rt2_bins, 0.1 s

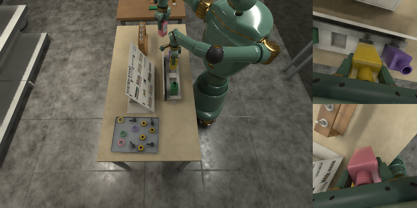R 308 -391 257, 0 0 -100, -99 -16 0, 51. L 376 -171 144, 0 0 -100, -58 -81 -1, 51. Base. Camera 929 443 1071, -24 -38 -89, -81 58 -3

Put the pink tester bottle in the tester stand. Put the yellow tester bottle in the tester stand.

0 128 128 128 128 128 128 151 128 128 123 128 128 128 152 128 128 128
